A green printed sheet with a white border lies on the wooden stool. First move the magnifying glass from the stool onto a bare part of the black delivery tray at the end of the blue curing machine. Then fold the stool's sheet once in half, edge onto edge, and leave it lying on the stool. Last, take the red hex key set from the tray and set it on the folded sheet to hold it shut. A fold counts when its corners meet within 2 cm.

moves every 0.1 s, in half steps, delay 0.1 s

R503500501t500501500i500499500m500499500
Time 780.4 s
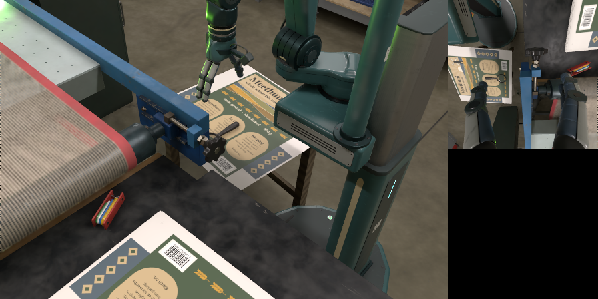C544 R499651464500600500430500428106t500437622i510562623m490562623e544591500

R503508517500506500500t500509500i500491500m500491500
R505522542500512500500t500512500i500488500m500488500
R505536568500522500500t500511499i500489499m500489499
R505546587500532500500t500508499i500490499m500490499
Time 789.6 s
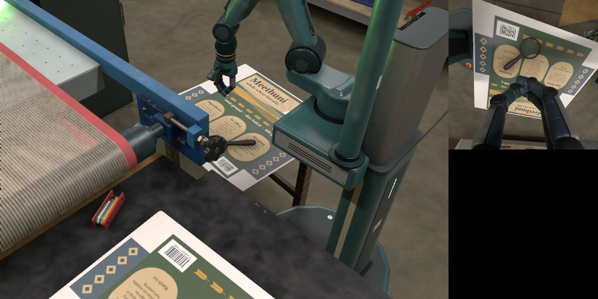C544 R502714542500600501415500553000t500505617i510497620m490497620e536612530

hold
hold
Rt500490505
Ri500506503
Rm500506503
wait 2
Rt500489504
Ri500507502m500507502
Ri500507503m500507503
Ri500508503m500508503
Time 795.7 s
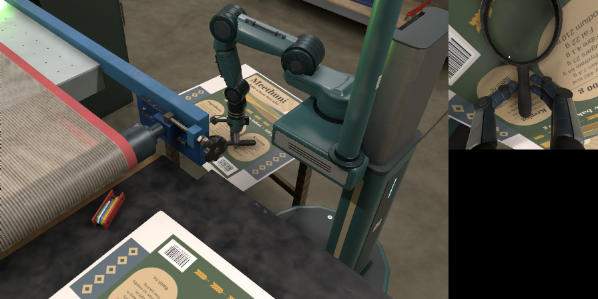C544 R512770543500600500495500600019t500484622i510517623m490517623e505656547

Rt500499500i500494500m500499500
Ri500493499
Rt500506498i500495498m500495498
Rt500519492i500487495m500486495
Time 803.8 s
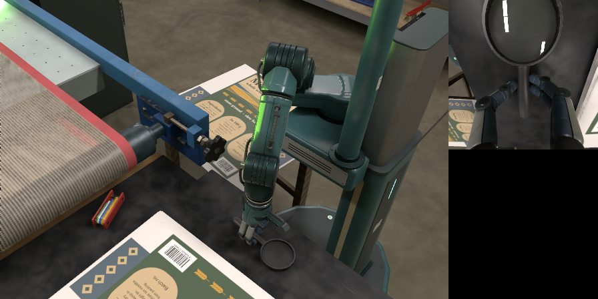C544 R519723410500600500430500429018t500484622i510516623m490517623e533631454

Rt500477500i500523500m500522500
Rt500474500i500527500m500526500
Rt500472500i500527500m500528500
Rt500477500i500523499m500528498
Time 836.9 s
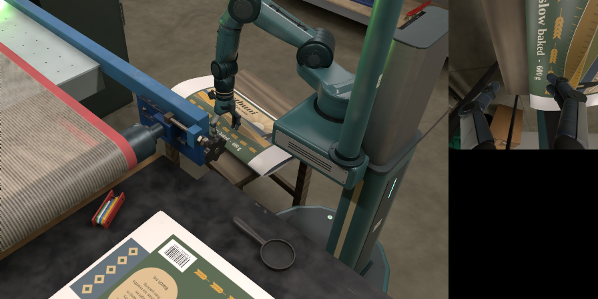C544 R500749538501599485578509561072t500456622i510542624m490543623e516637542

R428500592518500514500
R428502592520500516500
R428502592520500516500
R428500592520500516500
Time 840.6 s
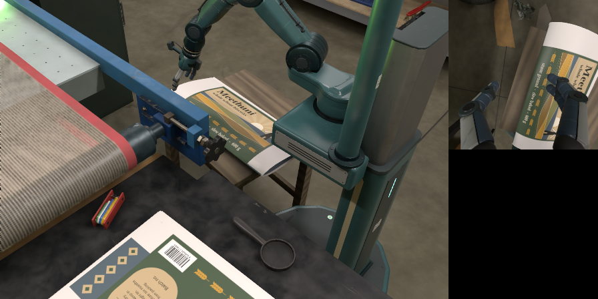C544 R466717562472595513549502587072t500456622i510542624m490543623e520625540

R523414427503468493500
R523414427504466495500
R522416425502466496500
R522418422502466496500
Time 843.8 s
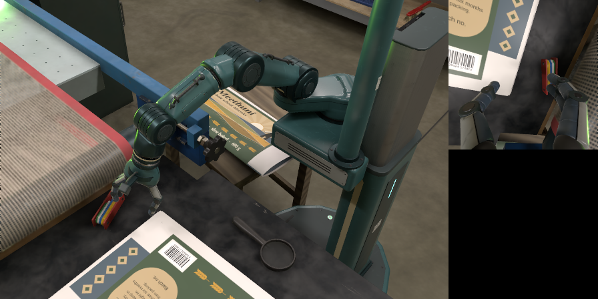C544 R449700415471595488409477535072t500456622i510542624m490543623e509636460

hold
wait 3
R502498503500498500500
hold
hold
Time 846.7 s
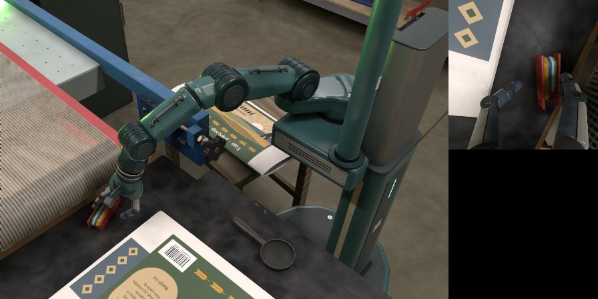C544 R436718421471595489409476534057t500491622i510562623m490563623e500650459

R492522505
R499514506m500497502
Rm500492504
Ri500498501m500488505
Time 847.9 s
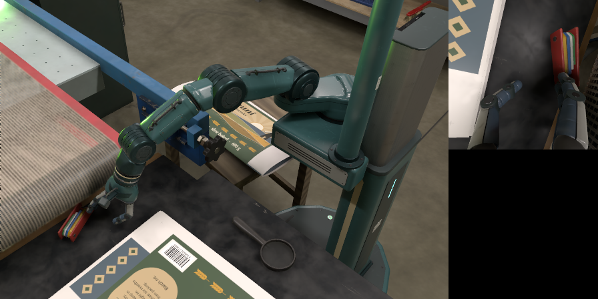C544 R432719418464591480412474540053t500491622i510559624m490557626e499651460

R481510493490504506500
R482512502
R490514504
R500512504
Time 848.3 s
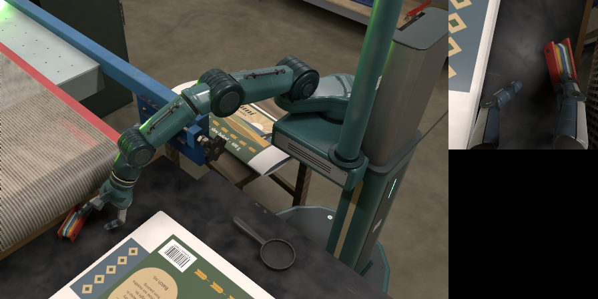C544 R427721416459587474415473545053t500491622i510562624m490556626e498655461

R509508506
R516504511i500500499
R528502518i500498500e509482518
R538500523i500496500
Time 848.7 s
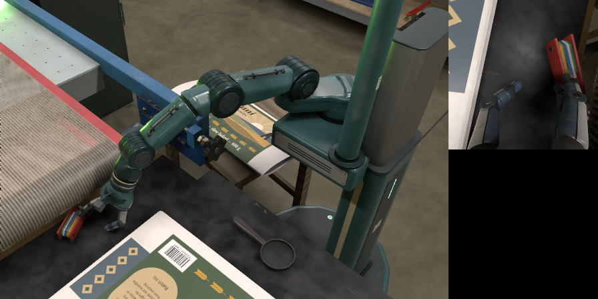C544 R428722416458587474415473545054t500492622i510564623m490556626e498655461

R543500527i500498500
R546500528t500498500i500501500
R548500527
R548500527t500497500
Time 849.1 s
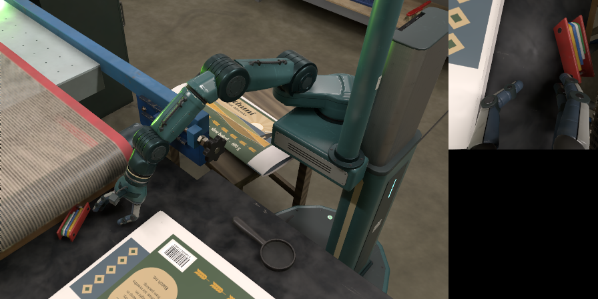C544 R436723422458587474415473545051t500493621i510561623m490556626e502647467

R548500527t500497501
R546498528
R542498526t500497502
R537498522t500498502
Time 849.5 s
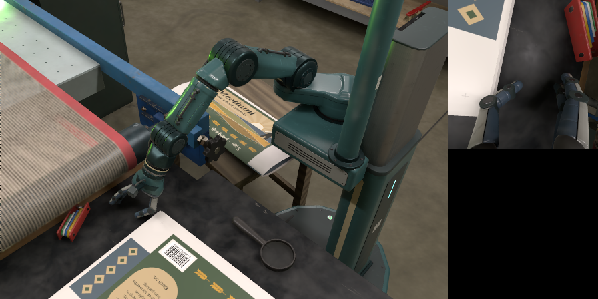C544 R446723427458587474415473545053t500491621i510563623m490556626e507639472

R525494513t500499502
R511488507502498499500t500501501
R506476506508494495500
R503468508514490492500t500501499
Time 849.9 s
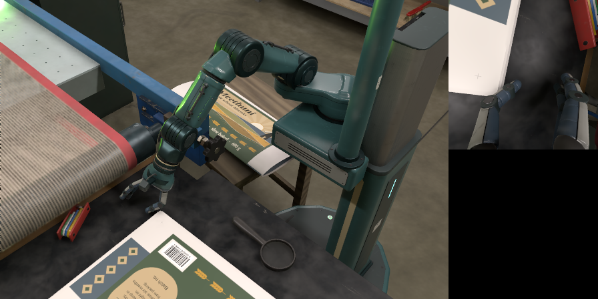C544 R451721430459587474414473544055t500490623i510563623m490556626e509636474

R497466507519484488500
R492472505522482486500
R495484503515488490500
R499494503
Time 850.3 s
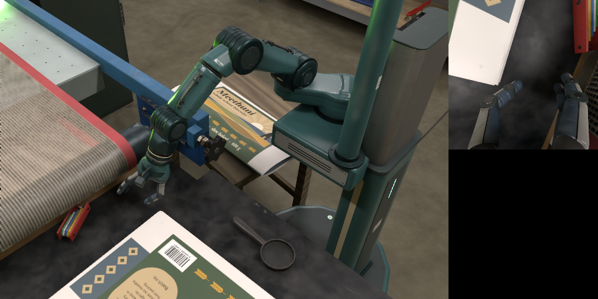C544 R450715432469593482408475532053t500491622i510563623m490556626e508634473

hold
hold
Rt500508496m500503499
Rt500523484m500506498
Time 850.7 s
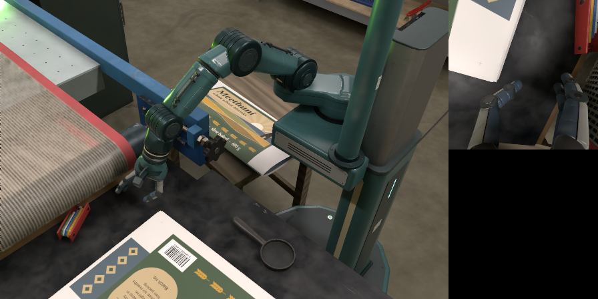C544 R450715432470594484407476529054t500491622i510563623m490556626e508635473

Rt500528477
Rt500524475m500504498
Rt500513480
Rm500502499
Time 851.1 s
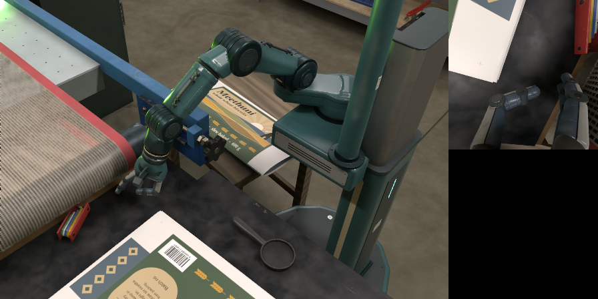C544 R450715432470594484407476529029t500518602i510563623m490561624e508635473

Rt500502495
Rt500500497
hold
hold
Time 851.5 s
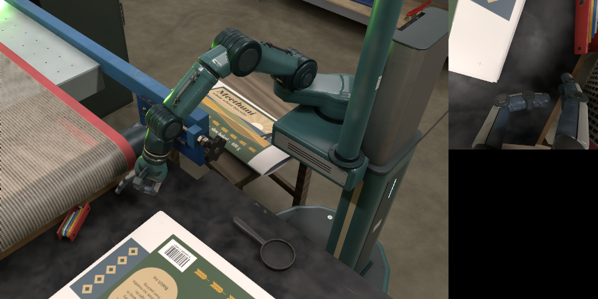C544 R450715432470594484407476529025t500524590i510563623m490563623e508635473

hold
Rt500500499
R501498497t500500497
R486502481495502508500
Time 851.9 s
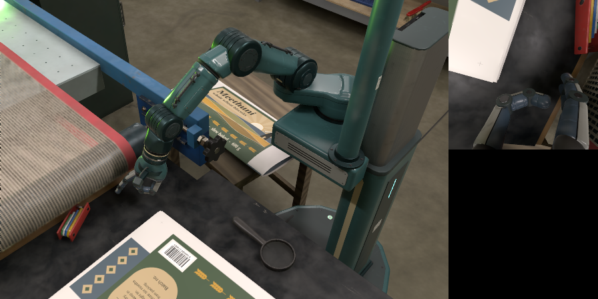C544 R450715432470594484408476529025t500523588i510563623m490563623e508635473

R468504464491502515500
R456506452488502522500t500499498
R451508448487502525500
R450508446487502525500
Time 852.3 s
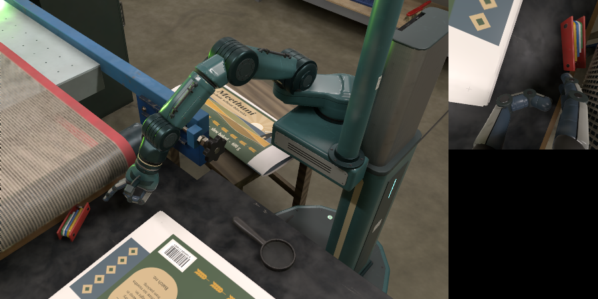C544 R442716424460589478411468533026t500522585i510563623m490563623e506638469

R451506448487502525500
R452508450487502525500
R452508454488500522500
R455510467492500514500t500500499
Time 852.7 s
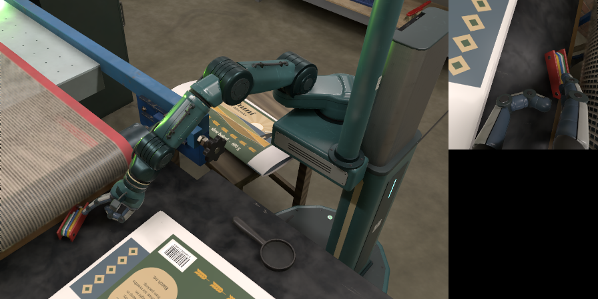C544 R430718413445579471418456537026t500522584i510563623m490563623e503647462

R461512482496500509500
R468514494
R475514502
R483514503
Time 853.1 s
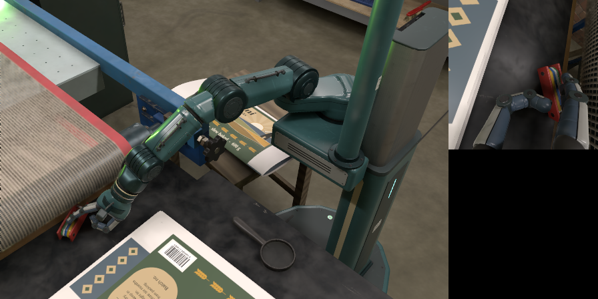C544 R422721409441575470420453538026t500522583i510563623m490563623e500657458

R490514504
R496514505
R499514503
Rm500497501
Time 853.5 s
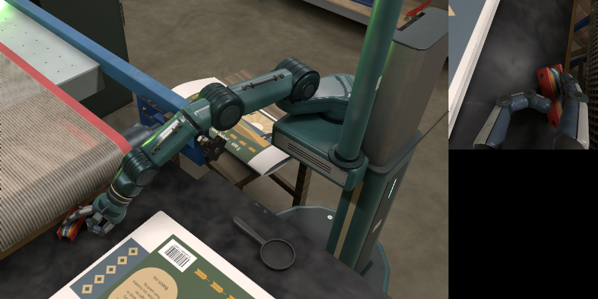C544 R419724409441575469420452538028t500522583i510563623m490565622e498662457

Rm500493502
Rm500489504
hold
hold
R510506505
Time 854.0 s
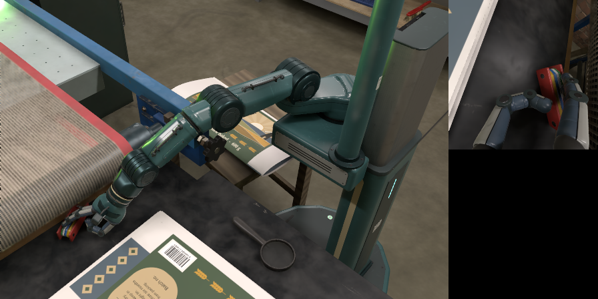C544 R419724409440574470421452538028t500522583i510563623m490566622e498663457

R516506507
R522506510
R529504512500502496500
R537504517
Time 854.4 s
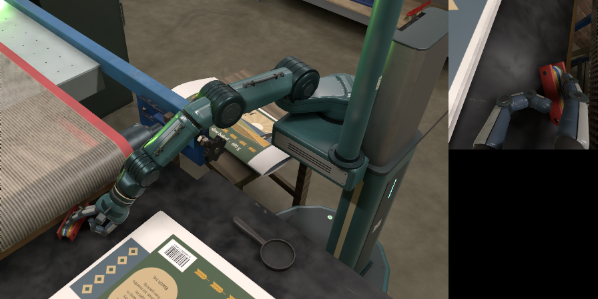C544 R421725410440574470421451537028t500522583i510563623m490567621e499661458

R544504517500500493500
R550502520504498491500
R554502523506498487500
R555498524506496487500
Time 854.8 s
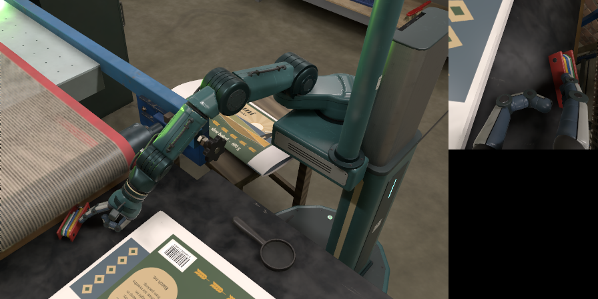C544 R429725413443577471419454536025t500522583i510563623m490561624e501654461

R554494523506496487500e515472517
R556494522507496489500
R556494522509496487500
R553494521509496487500
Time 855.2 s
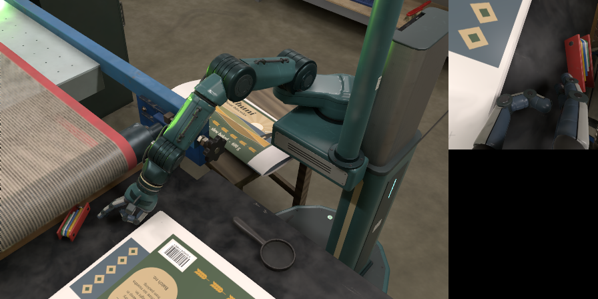C544 R441724418451583473414459531023t500522583i510563623m490556625e505647465

R550496520507496489500t500499499
R545496519505496490500
R538496516506498491500
R531496511505498492500
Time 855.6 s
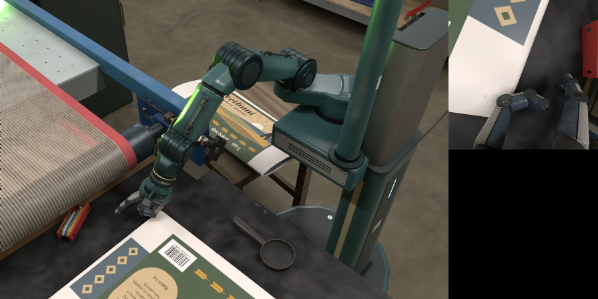C544 R450724422458588476410465527024t500521582i510563623m490556625e509640467

R521496508
R512488504
R505476504502500496500
R499462503507500489500
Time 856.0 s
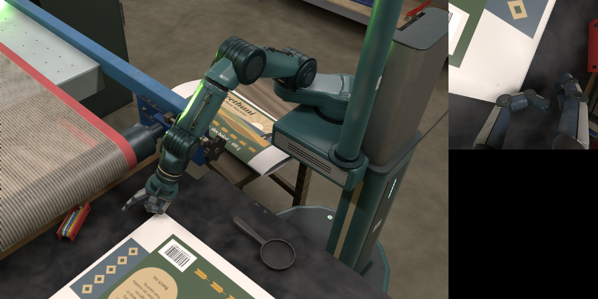C544 R454722423461589477409467526024t500521582i510563623m490556625e510637468

R497452502512500481500
R494450501515498474500
R489456502513498475500
R492474503509500485500
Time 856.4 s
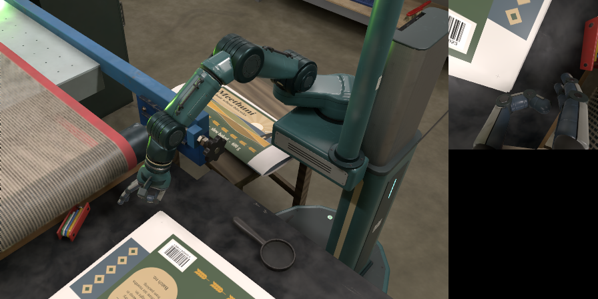C544 R453712424475596485405479523024t500521582i510563623m490556625e509635467

R499490503504500495500
hold
hold
Rm500502499
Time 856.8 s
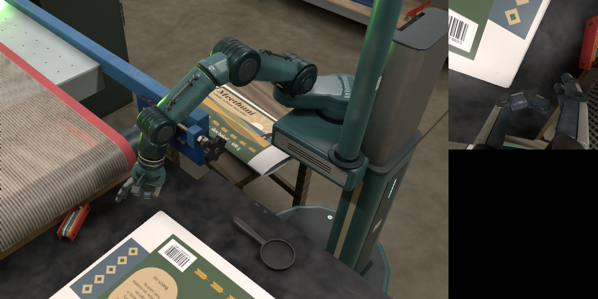C544 R452710424480597487404483522024t500521582i510563623m490556625e507636466

Rm500505498
Rm500506498
hold
hold
hold
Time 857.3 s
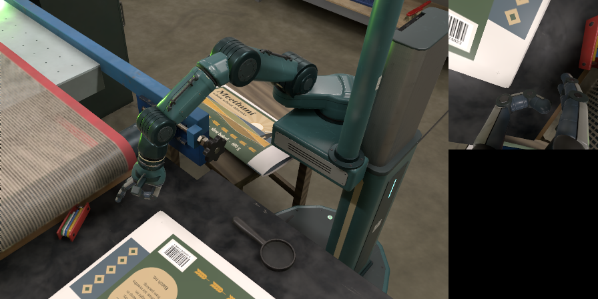C544 R452710424479597487404483522027t500521582i510563623m490562623e507637466

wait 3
R485506488493502511500t500501501
R468512475487502525500
R458516470484504531500
R454518468482504532500
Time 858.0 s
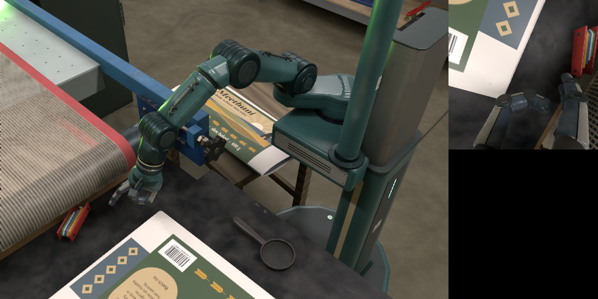C544 R447712420469593482407473525026t500522583i510563623m490562623e507638465

R455520467482504535500
R454520465482504535500
R453518466482504535500
R453518466481504533500
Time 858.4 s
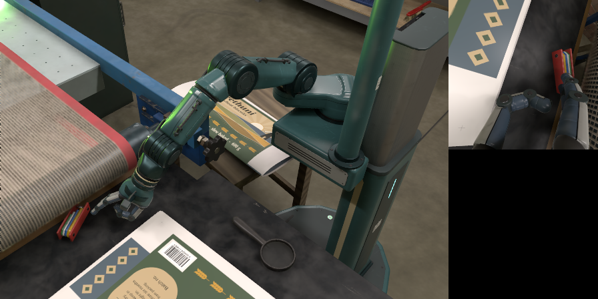C544 R436717413447580473416455532026t500522583i510563623m490562623e506643463

R451518471484502527500
R449518482489502521500
R450516491
R454514498
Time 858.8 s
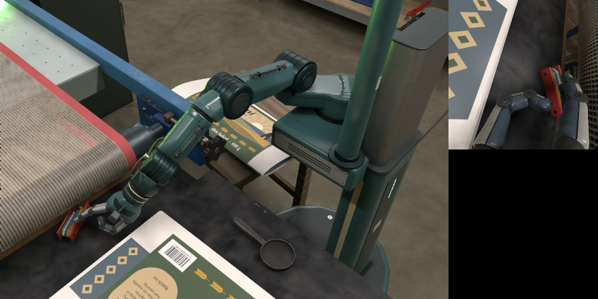C544 R425721407434567467425445538026t500522583i510563623m490562623e503657461

R462508500498500504500
R472506504
R476504508
R481506507500500500500
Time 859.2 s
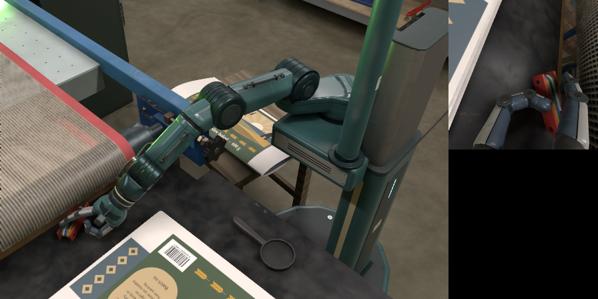C544 R417723407433566466426444538026t500522583i510563623m490562623e499661457

R485506507
R489504505
R496506505
R502508503
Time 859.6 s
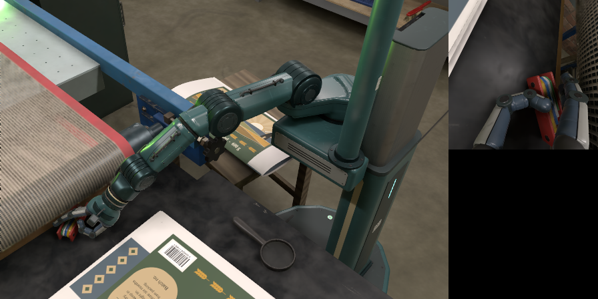C544 R413725408433566466426445538026t500522583i510563623m490562623e497665456

R504506502
hold
Rm500499501
Rm500498501
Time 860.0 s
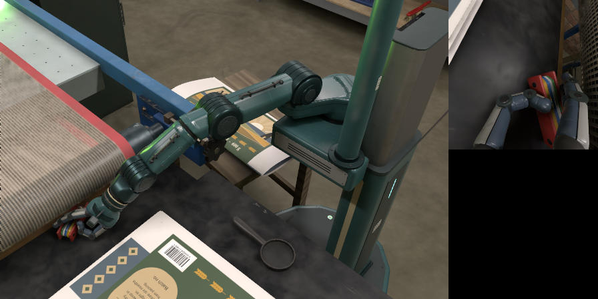C544 R413726408433566466426444538027t500522583i510563623m490564623e497668456

Rm500497502
Rm500495502
R508496502m500494502
Rm500493502
R508498502
Rm500497501
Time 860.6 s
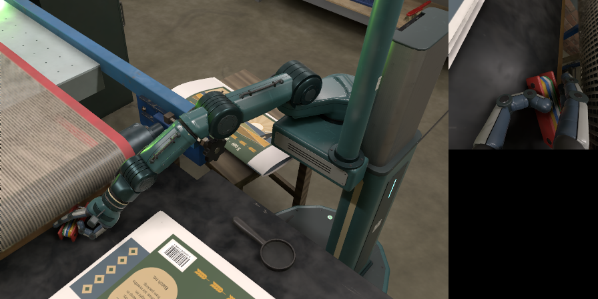C544 R413726408433566466426444538025t500522583i510563623m490561624e497667456

Rm500499500
Rm500501500
R508498505m500502499
R511498507500500500500m500503499
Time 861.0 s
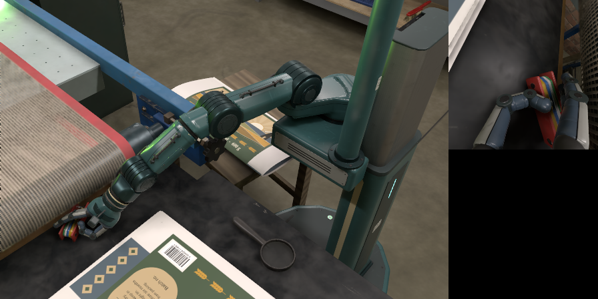C544 R413726408433566466426444538026t500522583i510563623m490562623e497667456

R517498508502498499500
R524498511504496495500
R533498515505494492500m500498502
R538498519504492491500m500494503
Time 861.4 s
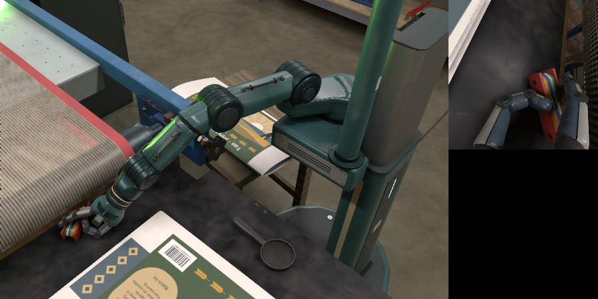C544 R416726410435568466424445535028t500522583i510563623m490566622e498662457

R541498519505490490500m500491504
R543500520507490489500m500489504
R547500522509490487500
R550500523508488486500
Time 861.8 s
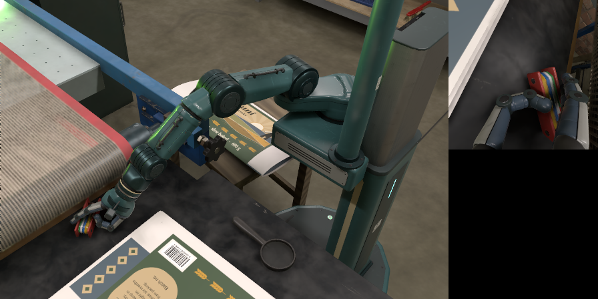C544 R424726414443574465418450528026t500522583i510563623m490563624e499655461

R552496522508488486500
R551494525508488486500
R550494523508486486500
R548494524509486485500
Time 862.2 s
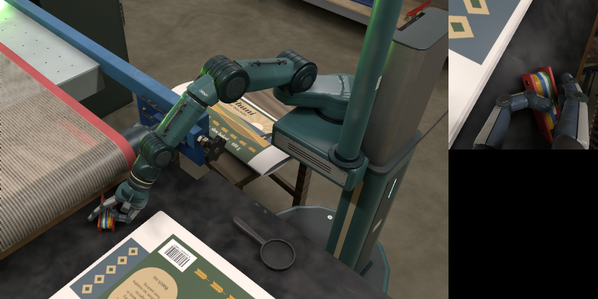C544 R435725419453581465412456517024t500522583i510563623m490558625e501649467

R548494524508488486500
R547494522507490489500
R548494520505494492500
R543496516
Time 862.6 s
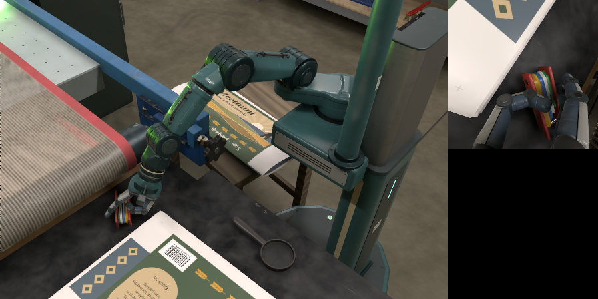C544 R445724423463587466407464507024t500522583i510563623m490558625e504644472

R539498513
R531500511t500499499
R521500508
R512500504t500499498
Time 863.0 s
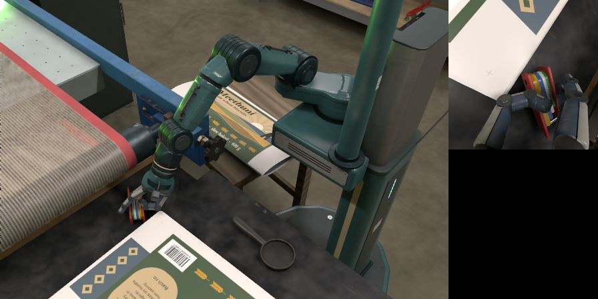C544 R452724426464587466407464507024t500522583i510563623m490557626e508639474

R506498501t500500499
Rt500500501
Rt500500501
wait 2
R499500498
hold
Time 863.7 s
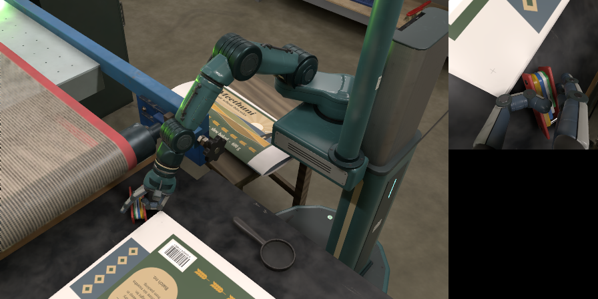C544 R453724426464587466407465507024t500521582i510563623m490557626e509639474

hold
Rt500498497
Rt500496499
R500496500502498499500t500496498
R494480499510496494500t500500501
R487464499519492488500t500503501
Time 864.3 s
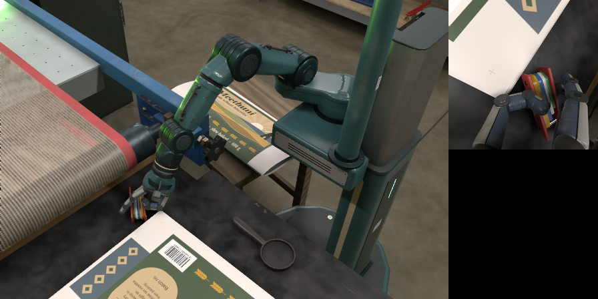C544 R452724426465587467407465506027t500518581i510563623m490557626e508639474

R485460507525490484500t500503502
R486464516527488483500t500502502
R487466520529488482500
R488468522529488482500
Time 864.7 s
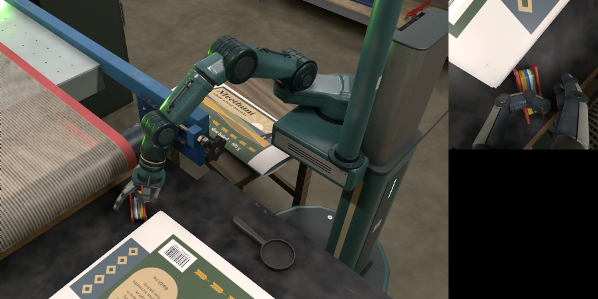C544 R449717427477595479403475494024t500521582i510563623m490556626e505639470

R488472519527488483500t500501500
R492476517522490486500
R497484511514496492500
hold
